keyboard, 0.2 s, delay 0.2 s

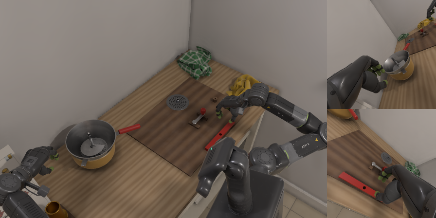R 278 1007 922, 0 100 0, -77 0 64, 37, tips 15 21 124, 24 73 126, 6 73 125, -10 40 66, -21 39 60. L -390 909 615, 11 89 45, -22 46 -86, 22, tips 15 -28 124, 21 -65 126, 4 -65 125, -12 -66 122, -28 -68 109. Base. Camera 1125, 0 72 70, 100 0 0

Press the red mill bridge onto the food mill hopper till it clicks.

R> d1 f16 s1 L> x1
